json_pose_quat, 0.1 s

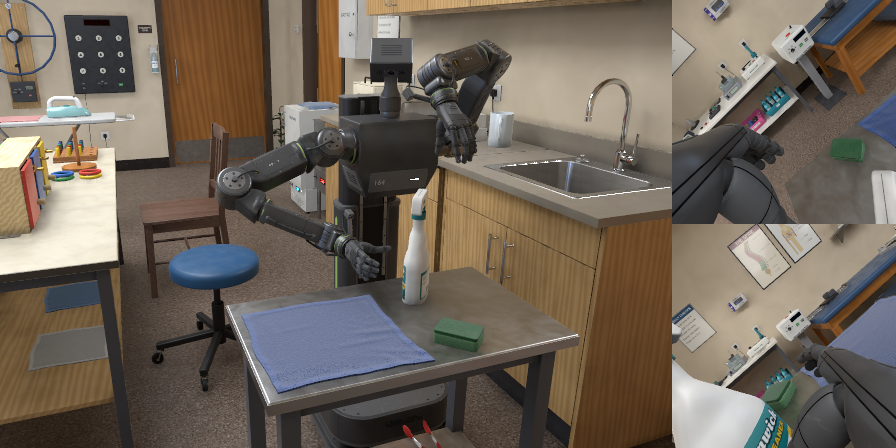R 456 -194 904, 60 79 -10, 80 -60 4, 81, tips 12 -31 89, 18 110 89, 3 111 90, -11 111 88, -26 105 70. L 509 -72 1162, 0 0 -100, -100 0 0, 81, tips 13 10 103, 18 -89 104, 3 -90 105, -11 -90 102, -24 -88 86. Camera 1620 -768 1420, -89 33 -32, 35 94 0
{"right": {"position": [0.456, -0.194, 0.904], "rotation": [0.286, -0.659, -0.342, -0.606], "gripper": 0.081, "thumb": [0.012, -0.031, 0.089], "index": [0.018, 0.110, 0.089], "middle": [0.003, 0.111, 0.090], "ring": [-0.011, 0.111, 0.088], "little": [-0.026, 0.105, 0.070]}, "left": {"position": [0.509, -0.072, 1.162], "rotation": [0.000, 0.707, -0.707, -0.002], "gripper": 0.081, "thumb": [0.013, 0.010, 0.103], "index": [0.018, -0.089, 0.104], "middle": [0.003, -0.090, 0.105], "ring": [-0.011, -0.090, 0.102], "little": [-0.024, -0.088, 0.086]}}

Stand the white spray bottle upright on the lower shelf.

{"right": {"position": [0.449, -0.177, 0.898], "rotation": [0.289, -0.660, -0.312, -0.619], "thumb": [0.012, -0.032, 0.089], "index": [0.018, 0.110, 0.090], "little": [-0.026, 0.106, 0.069]}, "left": {"rotation": [0.000, 0.707, -0.707, -0.001]}}
